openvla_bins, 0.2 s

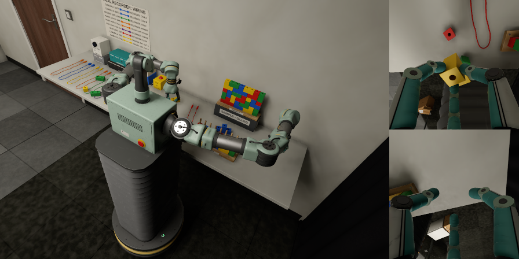R 438 112 1226, -10 72 69, 22 69 -69, 60, tips 0 -38 147, 33 19 147, -33 19 147. L -157 -176 1413, -11 72 69, 99 13 3, 31, tips 0 20 146, 22 -12 146, -23 -13 146. Base. Camera 1069, 10 -72 -69

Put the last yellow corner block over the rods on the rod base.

128 128 128 128 128 128 107 128 128 128 128 128 128 128 128 128 168 132 104 134 89 92 30 128 128 128 128 128 128 128 128 128 128 128 128
